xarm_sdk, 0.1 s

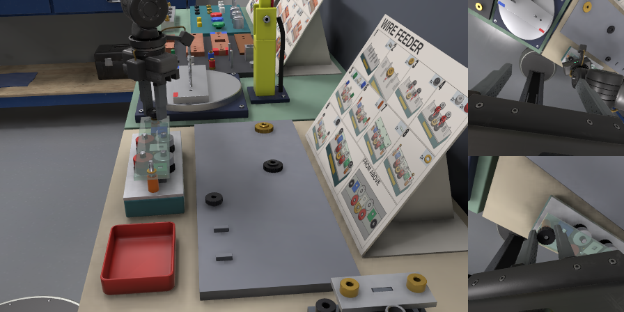R 407 -156 99, 0 0 -100, 46 -89 0, 29. L 457 -9 447, 0 0 -100, 0 -100 0, 110. Camera 195 -1110 504, 33 82 -47, 93 -38 -2
right.set_servo_cartesian([406.6, -156.4, 99.4, 179.9, -0.2, 27.5])
right.set_gripper_position(221)
left.set_servo_cartesian([457.4, -9.4, 446.9, -180.0, 0.0, 0.0])
left.set_gripper_position(850)

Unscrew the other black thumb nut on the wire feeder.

right.set_servo_cartesian([406.9, -156.6, 100.2, 179.9, -0.2, 34.5])
right.set_gripper_position(199)
left.set_servo_cartesian([457.1, -9.9, 447.0, -180.0, 0.0, 0.0])
